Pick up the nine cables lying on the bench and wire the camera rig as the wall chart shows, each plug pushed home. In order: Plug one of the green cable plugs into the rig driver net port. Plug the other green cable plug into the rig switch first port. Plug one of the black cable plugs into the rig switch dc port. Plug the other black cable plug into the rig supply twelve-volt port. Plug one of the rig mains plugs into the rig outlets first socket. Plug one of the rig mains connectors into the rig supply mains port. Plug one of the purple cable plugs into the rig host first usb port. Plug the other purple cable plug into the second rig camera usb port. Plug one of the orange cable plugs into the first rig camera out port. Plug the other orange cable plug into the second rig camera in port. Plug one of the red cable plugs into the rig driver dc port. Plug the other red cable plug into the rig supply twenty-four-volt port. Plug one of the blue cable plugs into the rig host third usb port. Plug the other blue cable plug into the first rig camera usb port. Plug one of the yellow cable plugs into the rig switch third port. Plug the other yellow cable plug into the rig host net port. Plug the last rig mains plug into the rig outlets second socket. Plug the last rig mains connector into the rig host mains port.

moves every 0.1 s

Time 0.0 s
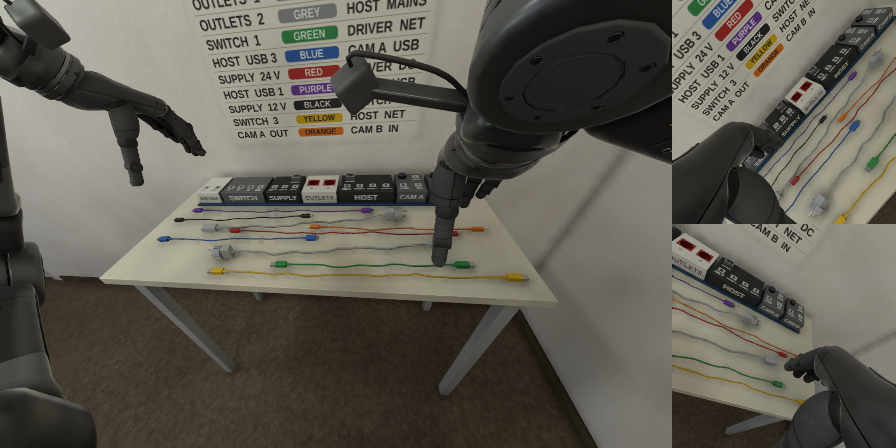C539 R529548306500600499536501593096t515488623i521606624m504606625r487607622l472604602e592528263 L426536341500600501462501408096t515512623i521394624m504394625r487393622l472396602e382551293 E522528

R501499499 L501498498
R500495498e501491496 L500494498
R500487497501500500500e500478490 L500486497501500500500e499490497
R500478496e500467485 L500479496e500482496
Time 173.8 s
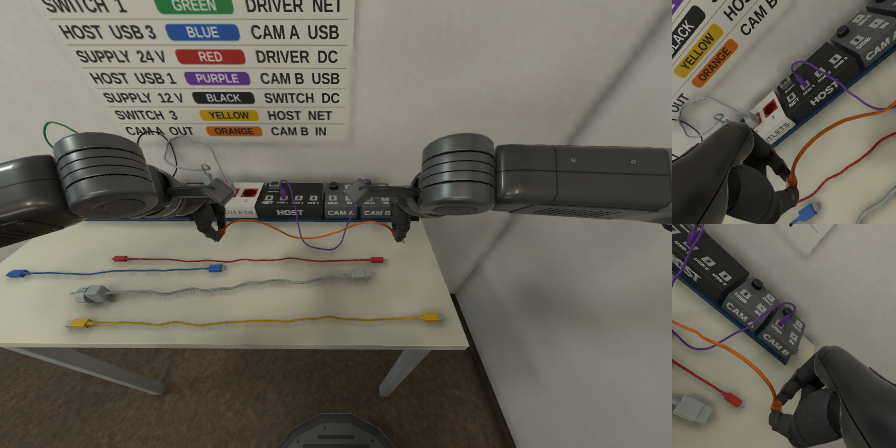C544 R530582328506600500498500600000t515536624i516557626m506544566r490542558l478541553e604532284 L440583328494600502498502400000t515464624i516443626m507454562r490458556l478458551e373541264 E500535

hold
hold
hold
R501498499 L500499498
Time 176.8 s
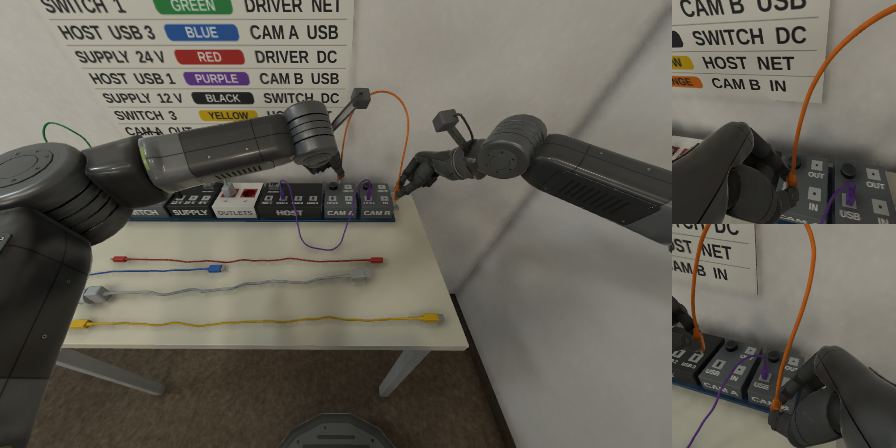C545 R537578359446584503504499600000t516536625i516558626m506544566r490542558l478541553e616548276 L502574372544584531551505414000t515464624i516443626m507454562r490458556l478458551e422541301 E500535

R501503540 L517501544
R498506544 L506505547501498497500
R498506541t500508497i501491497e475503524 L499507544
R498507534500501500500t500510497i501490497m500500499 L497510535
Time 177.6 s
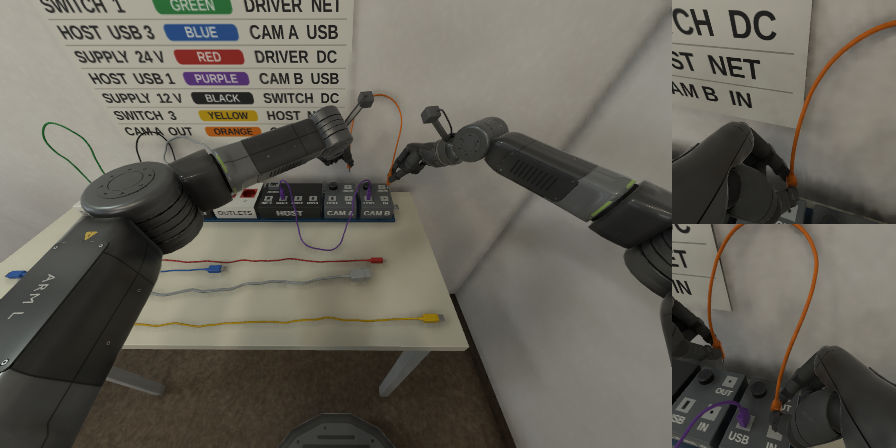C545 R537584381442582503504499600000t515536624i516557626m506545564r489543557l478542552e605553287 L507582395547581534555504416000t515464624i516443626m507454562r490458556l478458551e438549304 E500535

R498512499m500500501r500499501l501499501 L498521498e500509501
R499511499 L499519498
R500509499m500500502r500500501 L500514498
R499506499 L499511498t501489497i502513495r500499500
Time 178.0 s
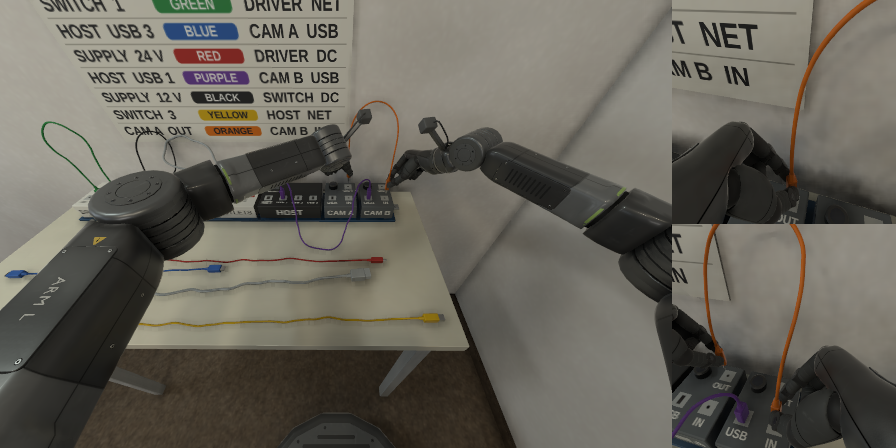C545 R537589381442581504504499600000t515536624i516558626m506544565r490542558l478541553e605555286 L507590395547581535555504416000t515464624i516443626m507454562r490458556l478458551e437552304 E500535

hold
L499502499
R499499499
hold
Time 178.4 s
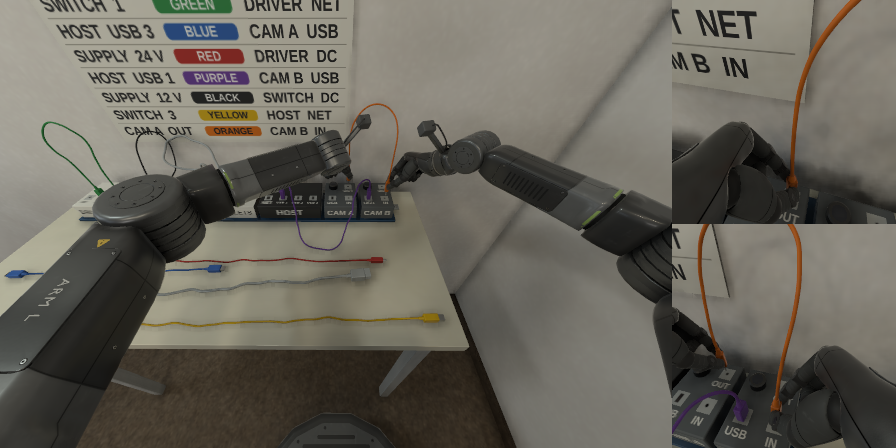C545 R537590381442581504504499600000t515536624i516558626m506545566r490542558l479541553e605555287 L507592395547581535555504417000t515465624i516444625m507454562r490457556l478458551e437553304 E500535

L499498499
Lt502487496
hold
hold
hold
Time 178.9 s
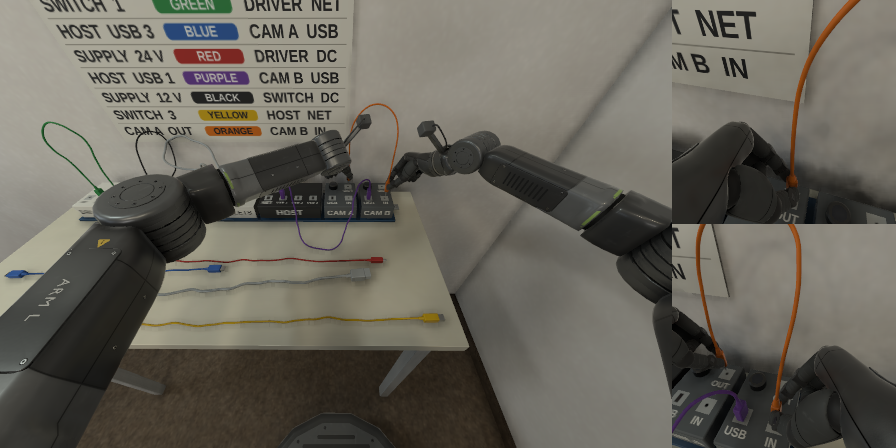C545 R537590381442581504504499600000t515536624i516558626m506545566r490542558l479541553e605555287 L507592395547581535555504416000t515464624i516444625m507454562r490457556l478458551e437553304 E500535

R498498498 L498498499
L497497499
R498498498
hold
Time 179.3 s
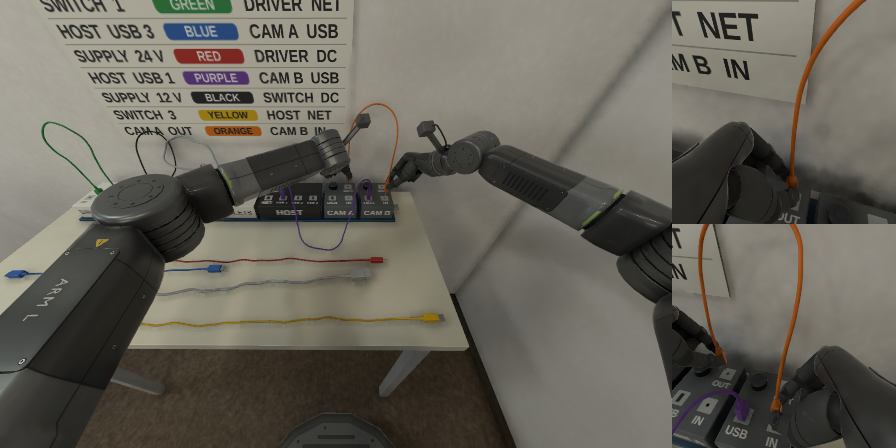C545 R537590381442581504504499600000t515536624i516558626m506545566r490542558l479541553e605555287 L506591395547581535555504417000t515464624i516444625m507454562r490457556l478458551e437553304 E500535

hold
R499498499
R499499499 L500500499
R499500498501500499500 L500502499
R498502498502500498500 L500504500501500501500
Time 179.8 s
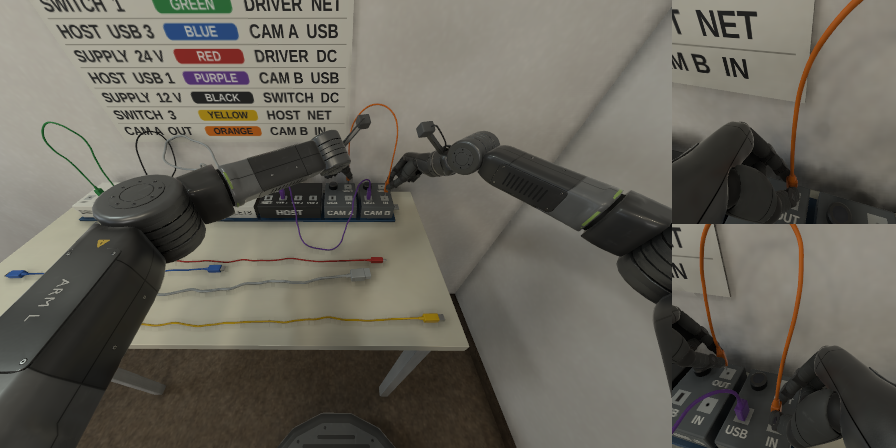C545 R537590381443582504504498600000t515536624i516558626m506545566r490542558l479541553e605555287 L507592395547581535555504417000t515464624i516444625m507454562r490457556l478458551e437553304 E500535

R498503498504500498500 L499505500
R498504499504500498500 L499505500
R499505499 L499505500
R499504499 L500504499
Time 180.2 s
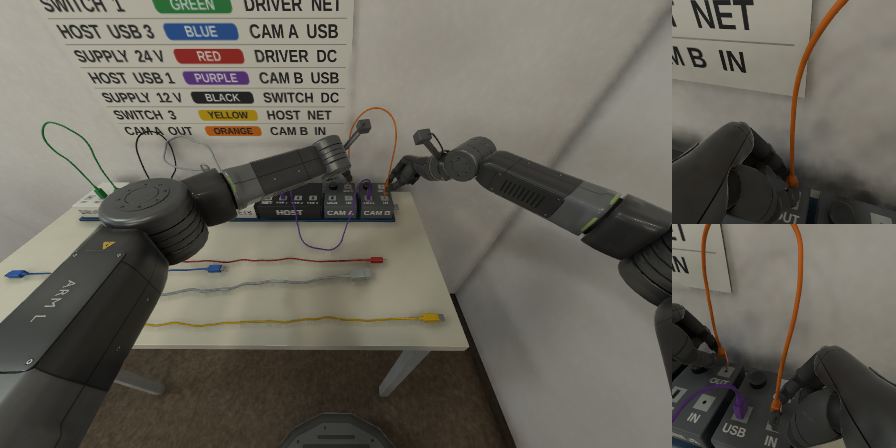C545 R536592381444583507504494600000t515536624i516558626m506545566r490542558l479541553e606556286 L507594395546581535555505417000t515464624i516444625m507454562r490457556l478458551e438554304 E500535

R499504498 L500504499500500501500
R499503498 L499503498
R499502498 L499504498
R499502499
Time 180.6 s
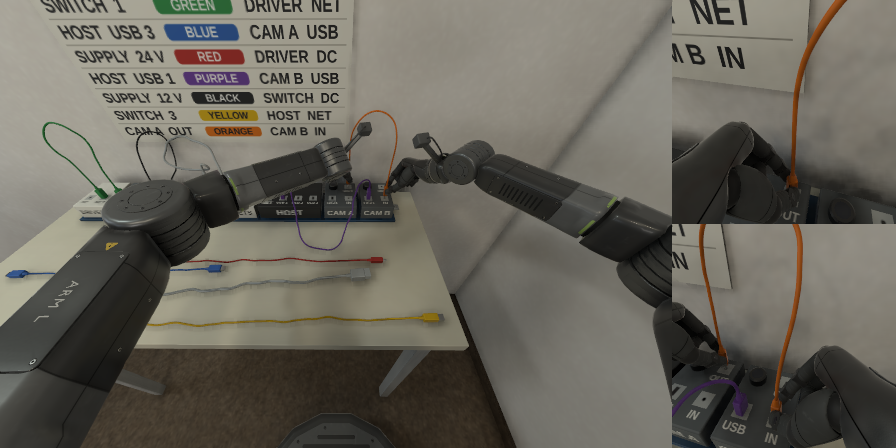C545 R536594381444583507504494600000t515536624i516558626m506545566r490542558l479541553e606557286 L507596395545582535555506417000t516464624i516444625m507454562r490457556l478458551e438555305 E500535

L499503500
Rt500507498i501492497
Rt500508498i502490497 L499501499
Rt500510497i502489496m500500498r500500499l500500499
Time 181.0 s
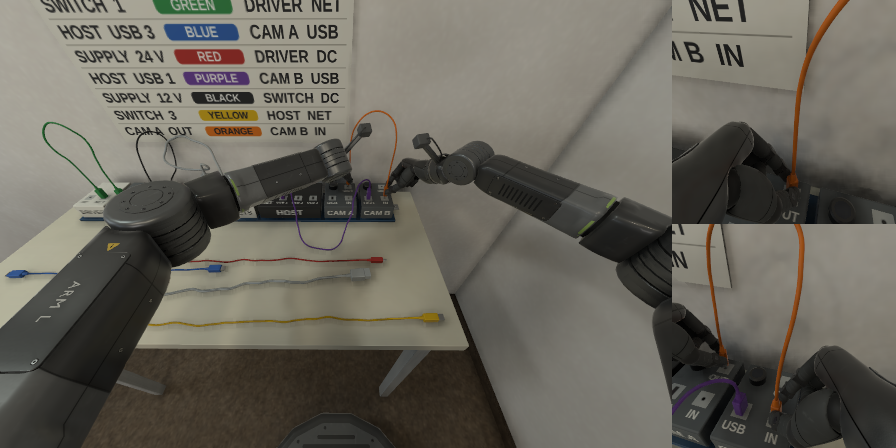C545 R536594381444583507504494600000t515536624i516557626m506545566r490542558l479541553e606557286 L507596396546582535555506416000t516464624i516444625m507454562r490457556l478458551e439555305 E500535

Rt500511496i502488496l500501499
Rt501513496i502487496m500500498r499501498
Rt501514495i502486495l500501499
Rt502517494i503483493 Lt501484494i503514494m500501501
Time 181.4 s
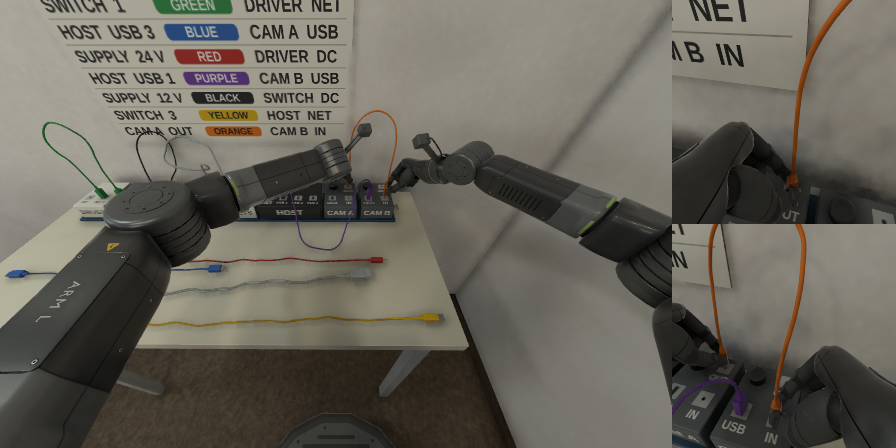C545 R536594381444583507504494600000t515536624i516557626m507545564r490543556l478542551e606557286 L507596395546582535555506417000t516464624i516444625m507454562r490457556l478458551e438555305 E500535

R499501499t502524490i504476489e499497501 L499502500t502477491i504522490
R499503499t503526489i505475488 L499504500500500499500t502475490i505523489
R499505499499500500500i504475488m500500499 L498506500i504524489
R499507499 L498508500
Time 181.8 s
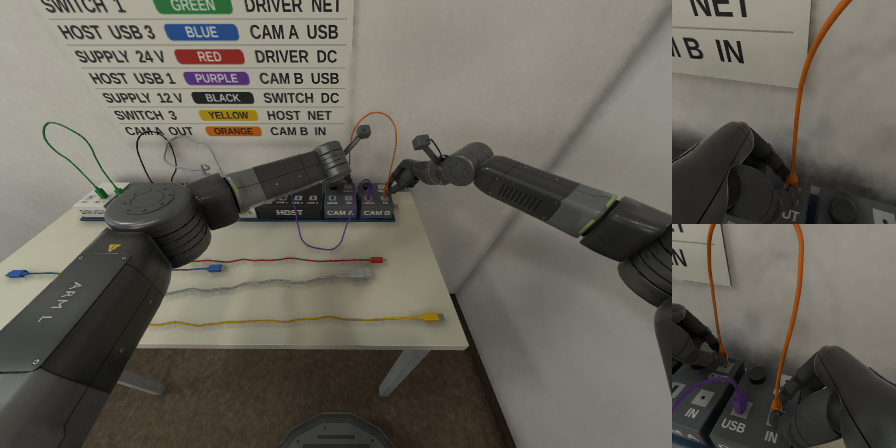C545 R536595381444583507504494600000t515537624i516556626m507545563r489543556l478542551e606556287 L507597396546581536555505416000t516464624i516444625m507455563r490457556l478458551e438556305 E500535

R499508500498500500500 L498509499499500499500
R500509500 L499511499
R500511500498500500500 L499512500499499499500
R499512500498500499500 L500514500499499499500
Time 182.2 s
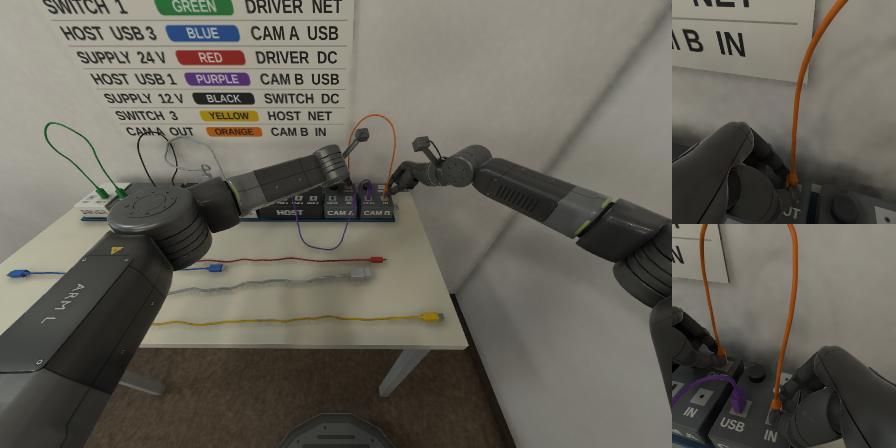C544 R537596382443582506504495600000t516537624i516556626m507545563r489543556l478542551e605557288 L507599396547581536555504417000t517464624i516444625m507455563r490457556l478458551e438558305 E500535

R499513499 L499512500
R499511499498500499500 L499512500
R499510499 L499512500498500500500
hold
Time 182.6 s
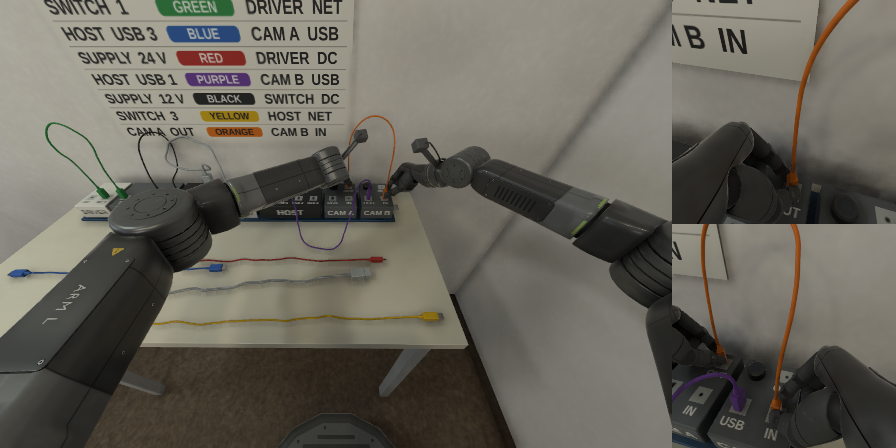C544 R537597382443582506505496600000t516537624i516557626m507545563r489543556l478542551e605558288 L507599397548580536555504417000t517463624i516444625m507455563r490457556l478458551e438559306 E500535

hold
hold
R499507500t501519493i503480492 L500509500t500481493i503518493m500500499
R499505500t500506498i501493498 L501506500t500494498i501506498m500500499e503498500
R499503500t500499500i500501500 L501504500t500501500i500499500m500500501
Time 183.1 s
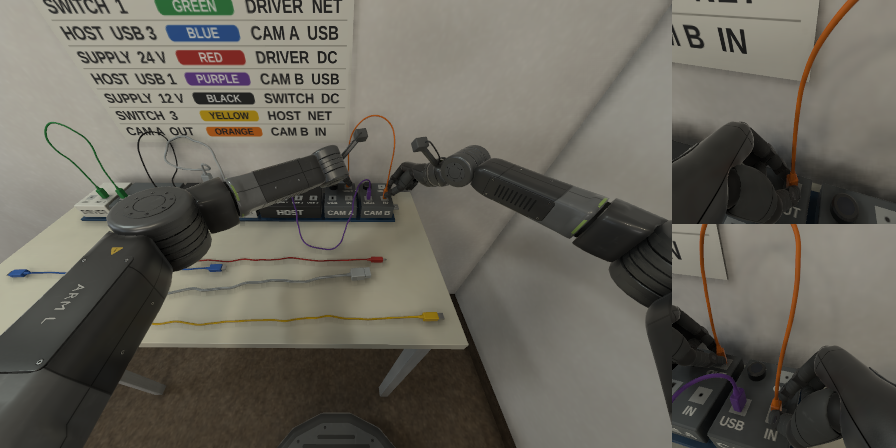C544 R537597382444582505505497600000t516536624i516557626m507545563r489543556l478542551e605558288 L507599396548580535555503417000t517464624i516443625m507455563r490457556l478458551e438558305 E500535

R500501500t500499500i500501500 L501502500t500501500i500499500m500500501
R501498499t500499500i500502500 L499498499t500502500i500499500
R502490498t500499500i500502500 L496490497t500502500i500498500
R505482498t499496500i499507500m500500502r500499501l500499501 L493482493t500505500i499494500m500500501r500501501l500501501
